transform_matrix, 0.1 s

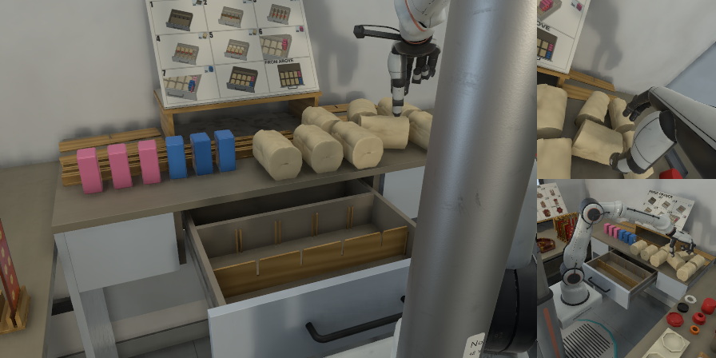R 686 -328 264, 16 -12 -98, 79 -58 20, 87, tips 21 12 177, 33 120 178, 9 120 178, -14 57 94, -30 56 84. Base. Camera -231 335 583, 85 -30 -44, -34 -94 -1
matrix: 0.593 0.790 0.157 0.686 0.805 -0.582 -0.116 -0.328 0.000 0.195 -0.981 0.264; gripper: 0.087; thumb: 0.021 0.012 0.177; index: 0.033 0.120 0.178; middle: 0.009 0.120 0.178; ring: -0.014 0.057 0.094; little: -0.030 0.056 0.084
base: 0.000 0.000 0.000

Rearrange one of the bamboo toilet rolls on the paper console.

matrix: 0.514 0.831 0.215 0.690 0.858 -0.498 -0.128 -0.318 0.001 0.250 -0.968 0.257; gripper: 0.086; thumb: 0.021 0.013 0.177; ring: -0.014 0.057 0.093; little: -0.030 0.055 0.084
